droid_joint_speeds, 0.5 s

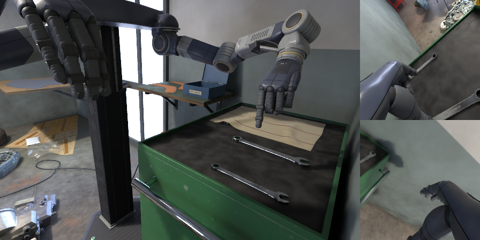R joints 70 81 -49 101 72 -97 21, 475 -355 1183, 0 0 -100, 100 0 0, 96, tips 15 -12 123, 21 106 124, 4 106 125, -13 107 122, -28 104 102. L joints 6 83 -52 35 85 -89 -68, 631 34 1074, 6 5 -100, 4 100 5, 72, tips 15 12 123, 15 -106 124, 6 -44 74, -10 -41 66, -21 -39 60. Torso joints 630. Base. Camera 771 -475 1233, -61 71 -34, 75 66 3

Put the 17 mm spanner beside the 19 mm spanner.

[0.00, 0.00, 0.00, 0.00, 0.00, 0.00, 0.00, 0.00, 0.000, 0.000, 0.000, 0.000, 0.000, 0.000, 0.000, 0.000, 0.000, 0.000, 0.000, 0.000, 0.000, 0.000, 0.000, 0.14, 0.02, -0.23, -0.14, 0.35, 0.02, -0.13, 0.25, 0.000, 0.000, 0.000, 0.000, 0.000, 0.000, 0.000, 0.000, 0.000, 0.000, 0.000, 0.000, 0.000, 0.000, 0.000, 0.001, 0.000, 0.000, 0.000]
